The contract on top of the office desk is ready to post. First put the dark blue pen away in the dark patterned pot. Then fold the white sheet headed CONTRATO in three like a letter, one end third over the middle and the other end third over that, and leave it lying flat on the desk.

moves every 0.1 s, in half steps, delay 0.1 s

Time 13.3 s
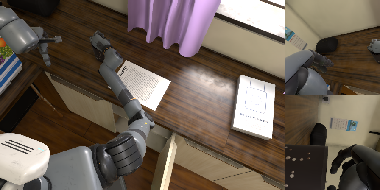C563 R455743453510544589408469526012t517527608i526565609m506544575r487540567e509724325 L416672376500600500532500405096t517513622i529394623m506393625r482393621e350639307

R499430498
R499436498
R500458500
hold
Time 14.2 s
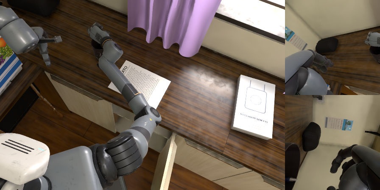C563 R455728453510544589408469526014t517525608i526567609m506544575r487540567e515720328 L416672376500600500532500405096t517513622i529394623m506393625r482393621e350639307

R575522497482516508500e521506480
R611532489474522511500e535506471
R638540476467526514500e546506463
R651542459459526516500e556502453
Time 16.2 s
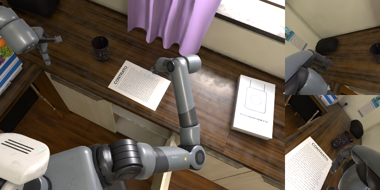C563 R533730389509598519410500544014t517525608i526567609m506544575r487540567e552709288 L416672376500600500532500405096t517513622i529394623m506393625r482393621e350639307

Rt518510503i501513506m500501510r500500503
Rt539528499i503537508m500517537r500502522
Rt548547486i506560497m500564549r498535550
Rt533559471i506560483m500598524r493586540
Rt506554466i504535483m500593491r491597511
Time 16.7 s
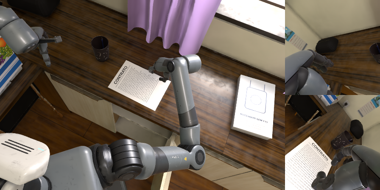C563 R533730389509598519410500544023t563556604i530615616m506577623r487552605e552709288 L417672376500600500532500405096t517513622i529394623m506393625r482393621e350639307

Rt491535477
Rt490516490i501505495
Rt496504497i501505494m500505494r499509492
Rt495503498r499506495
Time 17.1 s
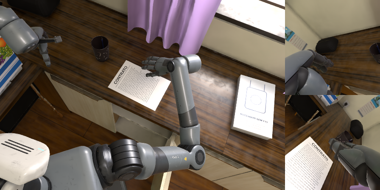C563 R533730389509598519410500544029t563600576i533639601m506651604r479638603e552709288 L417672376500600500532500405096t517513622i529394623m506393625r482393621e350639307

R500500500r499505495 L502502499499500498500
Rt497502499 L503504497496500495500
Ri500499500 L509508495493500492500
Rr500499500 L513514494492500488500e498506501
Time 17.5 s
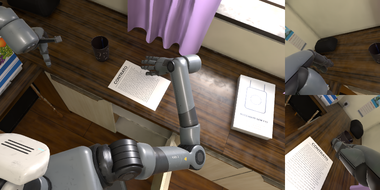C563 R533730389509598519410500544027t558603574i533640600m506653601r478642600e552709288 L417672376502600498532497405096t517513622i529394623m506393625r482393621e350640307

Ri500503496r500499500 L518518490488500483500e496508501
Rr500503496 L521518487484498478500e494514502
L525518485482498472500e495518504
L529518486479498469500e495520504
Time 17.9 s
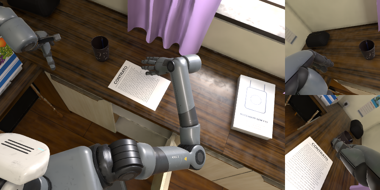C563 R533730389509598519410500544027t558603574i533639601m506653601r479639603e552709288 L421676374514598489532485406096t517513622i529394623m506393625r482393621e349641307

L533516485476496466500e495522504
L535514484474494462500e495524504
Ri500499500r500499500 L538508483471492457500e492530503
Ri500503496r500503496 L539500484467488452500e492530503
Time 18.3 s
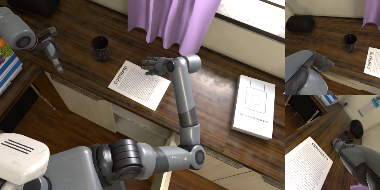C563 R533730389509598519410500544027t558603574i533640600m506653601r478641601e552709288 L429679370538588473528461412096t517513622i529394623m506393625r482393621e348646308

L538492489465486448500e490534501
L537482496464484445500e490540501
L532472502462480443500e492538501
Ri500499500 L528460507456478441500e491538499
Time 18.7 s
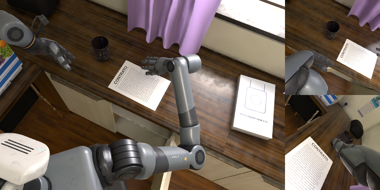C563 R533730389509598519410500544027t558603574i533640600m506653601r478641601e552709288 L440675367574553459513428432096t517513622i529394623m506393625r482393621e346655309

Ri500503496 L522452516453478438500e494544500
L514444523451476437500e493544498
L505436528448476435500e493544498
L496430531446478434500e496544499
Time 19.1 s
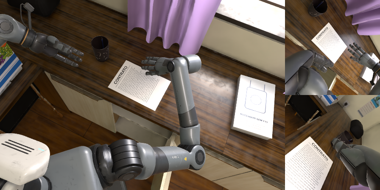C563 R533730389509598519410500544027t558603574i533640601m506653601r478641601e552709288 L445662371594499465484409462096t517513622i529394623m506393625r482393621e345664309

Rr500499500 L490426533441480434500e497544497
Ri500499500r500503496 L483426536439484432500e499544496
Ri500503496 L477428538435490434500e500540494
Ri500499500 L469432540430494433500e502542495
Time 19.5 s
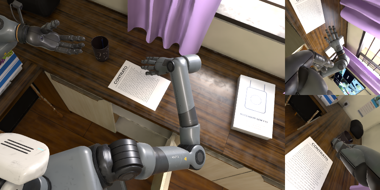C563 R533730389509598519410500544027t558603574i533640601m506653601r479639603e552709288 L443646378585449487448415494096t517513622i529394623m506393625r482393621e344671308

Ri501504494 L466442541427498434500e502542495
L461456545423502436500e502540495
L461474552422506438500e504538494
L461494560418506441500e504536494
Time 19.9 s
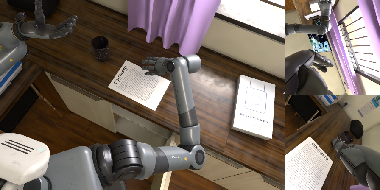C563 R533731389509598519410500544027t558603574i533639601m506653601r478641601e552709288 L435633390552419528415456530096t517513622i529394623m506393625r482393621e345679307

L470516567413504450500e504534492
L482540572408504460500e502526493
Ri500499500 L499564564407502475500e497516492
Ri500503496 L512578547412502490500e496510493
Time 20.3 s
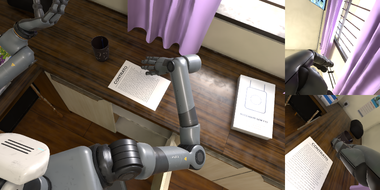C563 R533730389509598519410500544027t558603574i533640600m506653601r478641601e552709288 L427637407525441576410516542096t517513622i529394623m506393625r482393621e345685306

L521584524423504503500e494502494
L527584504430506511500
L527584486434508518500e492496494
Rr500499500 L524584473438510521500
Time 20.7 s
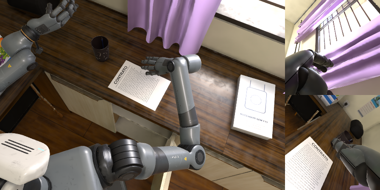C563 R533730389509598519410500544027t558603574i533640600m506653601r478641601e552709288 L432660414527501596410537525096t517513622i529394623m506393625r482393621e344686305

Ri500499500r500503496 L522582459441512525500e492492496
Ri500503496 L515578452445512525500e497498499
L510574450449512524500e503502501
L503570453453512523500e505504502
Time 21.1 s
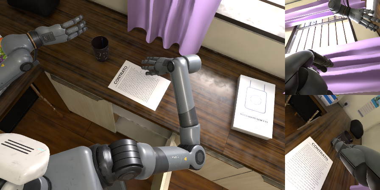C563 R533730389509598519410500544026t558603574i533638602m506653601r479640602e552709288 L435678405530541586407530519096t517513622i529394623m506393625r482393621e343685304

L495564460455510522500e513510506
Ri500499500 L485562469458508521500e518514509
L477560483462506517500e524520509
L473560495465504514500e534528512
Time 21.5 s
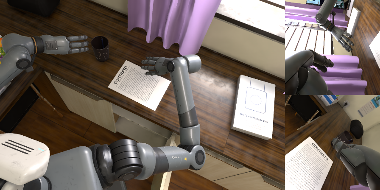C563 R533730389509598519410500544027t558603574i533640600m506653601r478641601e552709288 L434693395527571565404520517096t517513622i529394623m506393625r482393621e345688305

Ri501505494 L469564502465500510500e537534510
L468568507467498507500e541536509
L473570507468498507500e543534508
L480566503472498503500e540530505
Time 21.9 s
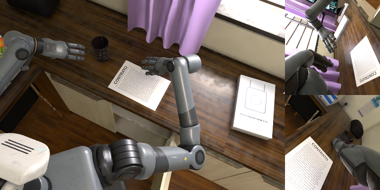C563 R533730389509598519410500544027t558603574i533639601m506653601r478641601e552709288 L427710395520589541402516513096t517513622i529394623m506393625r482393621e356697307

L484560497475498502500e537528504
L487554494478500503500e532522502
Ri500499500 L490548491480500503500e526518502
Ri500503496 L495540491484500501500e521514499
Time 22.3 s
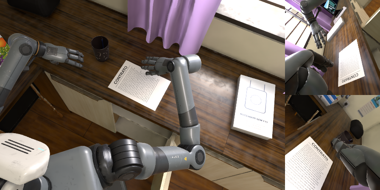C563 R533730389509598519410500544027t558603574i533640600m506653601r478641601e552709288 L423723393518595524402516510096t517513622i529394623m506393625r482393621e363702307

Rr500499500 L497532491487500500500e516512499
Rr500503496 L497522492491500499500e512508498
L498514494494500500500e508504499
Le504502501
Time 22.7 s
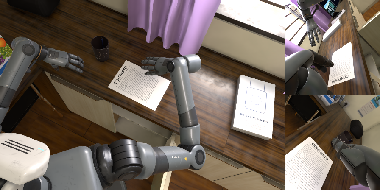C563 R533730389509598519410500544027t558603574i533640600m506653601r479640603e552709288 L423729391519597515402517508096t517513622i529394623m506393625r482393621e366704307

Ri500499500
Ri500503496
Ri500499500
Ri501504494
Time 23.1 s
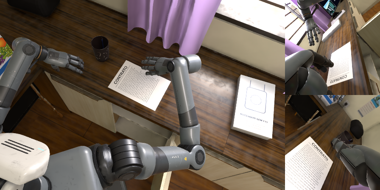C563 R533730389509598519410500544026t558603574i533638602m506653601r478641601e552709288 L423730391518597514402517508096t517513622i529394623m506393625r482393621e366704307

Lt507496502i500497499m500499500
L500500500t537474501i501488494m500491499r500496499
Lt558443488i503473483m500475493r499488495
Lt552418468i504468476m500462483r497472485
Ri500499500 Lt514410453i503475480m500465480r497469480
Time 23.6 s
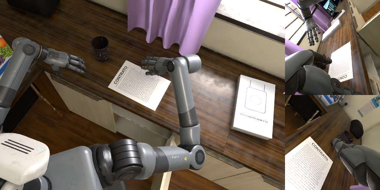C563 R533730389509598519410500544027t558603574i533640600m506653601r478641601e552709288 L423730391518597515402517508077t574465613i531373612m506369619r481380616e366704307

Ri500503496 Lt485433461i502487488m500479484
Rr500499500 Li501494494m500492491r499489489
Rr500503496 Li501496495m500499498r499495495
Lt493496498m500501500
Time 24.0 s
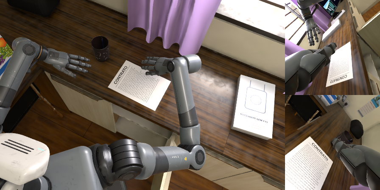C563 R533730389509598519410500544027t558603574i533640600m506653601r479639603e552709288 L423730391518597515402517508026t561399575i533361601m506350606r478357598e366704307

R500504500 L500504500i500500499m500497496
R500512500i500499500e504508499 L500512500t498499500i500496495r500500499e500512500
R500524500i500503496e504522499 L499524498r500499499e500526500
R500534500i500499500e502534499 L500536500r500500499e500536500
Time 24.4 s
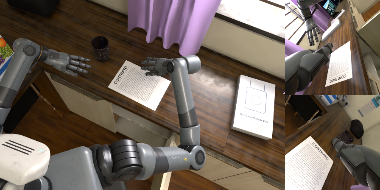C563 R533733389509598519410500544026t558603574i533639602m506653601r478641601e553709288 L423732391518597515402517508024t558397574i533362602m506351606r478356597e366705307

R500544500i501504494e499542498 L500544500m500496495e500540500
R500550500e499544498 L500550500r500501501e502542499
R500546500e499542498 L500546500i500501500e502542499
R499540498e500540500 L500540500m500501500e500540500
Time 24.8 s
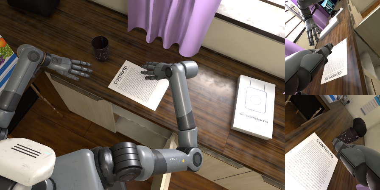C563 R533744389509598519410500544027t558603574i533640600m506653601r478641601e552720287 L423743391518597514402517508025t558397574i533360601m506350605r478355597e366716307

R499538498e500540500 L499538498e500540500
R500536500e500538500 L499536498i501495494e500538500
R500534500i500499500e501536502 L500534500m500494493e501536502
R500536500i500503496e500538500 L500538500e501536502
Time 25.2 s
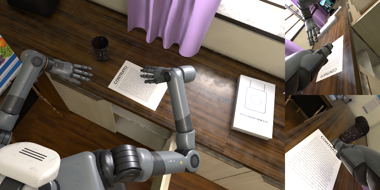C563 R533751389509598519410500544027t558603574i533640600m506653601r478641601e552727287 L422750391518597515402517508022t558397574i533362602m506354609r478356597e366723307

R500536500e500538500 L500538500e500536500
R500538500e500538500 L500538500e500538500
R500538500r500499500e500538500 L500538500i500501500m500501500e500538500
R500538500r500503496e500538500 L500536500i500497496e500538500
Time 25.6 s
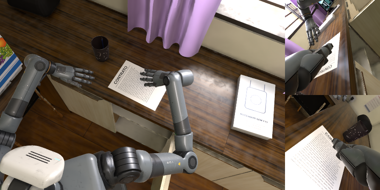C563 R533761389509598519410500544027t558603574i533640600m506653601r479641601e552737287 L423760391518597515402517508025t558397574i533360601m506350605r478356597e366733307

R500538500i500499500e500538500 L500538500e500538500
R499536498i500503496e500538500 L500536500m500495494e500538500
R499536498e500538500 L499536498e500538500
R500536500e500538500 L499534498m500494493e500538500
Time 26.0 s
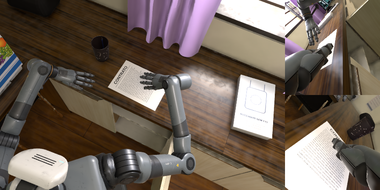C563 R533769389509598519410500544027t558603574i533639601m506653601r478641601e552746287 L423768391518597515402517508025t558397574i533360600m506351607r478356597e366742307

R500528500e503534503 L500528500i500501500e499534503
R498516501i500499500e503524503 L500518500i500497496e499524503
Re501510502 Li500501500m500501500
Ri500503496 Li501496494
